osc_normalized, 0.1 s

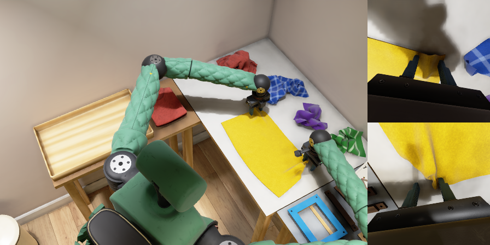R 757 -214 18, 0 0 -100, 35 94 0, 46. L 850 152 17, 0 -1 -100, 94 -35 0, 47. Base. Camera -242 -414 1620, 41 41 -82, 67 -74 -4

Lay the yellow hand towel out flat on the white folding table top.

[-0.005, -0.012, 0.001, 0.000, 0.000, 0.000, -0.02, 0.017, -0.009, 0.002, 0.000, 0.000, 0.000, -0.03, 0.000, 0.000, 0.000]
